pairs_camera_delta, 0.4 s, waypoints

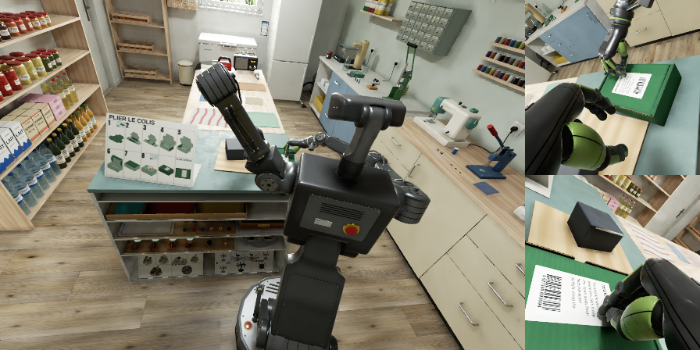R 137 -110 1362, -42 66 62, -80 -60 10, 0, tips 14 51 121, 22 48 125, 4 50 124, -12 51 122, -28 88 110. L -39 -123 1125, -6 73 68, -70 46 -55, 43, tips 15 -33 126, 21 -91 126, 4 -91 125, -10 -41 66, -21 -39 60. Base. Camera 1701, 12 -77 -63

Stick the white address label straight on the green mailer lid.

R: position x=+2 y=-3 z=-3 rotation rx=-0.4 ry=+0.1 rz=-0.2 grip=+1 thumb thumb_x=+5 thumb_y=+21 thumb_z=-12 index index_x=-3 index_y=-15 index_z=-7 middle middle_x=+1 middle_y=-9 middle_z=-3 ring ring_x=+0 ring_y=+0 ring_z=+0 little little_x=+0 little_y=+1 little_z=+0 | L: position x=+0 y=+0 z=+1 rotation rx=+0.0 ry=+0.0 rz=+0.0 grip=-1 thumb thumb_x=-1 thumb_y=+0 thumb_z=+0 middle middle_x=+0 middle_y=+0 middle_z=+0 little little_x=+0 little_y=+0 little_z=+0 | base forward=+0 left=+0 turn_left=+0.0
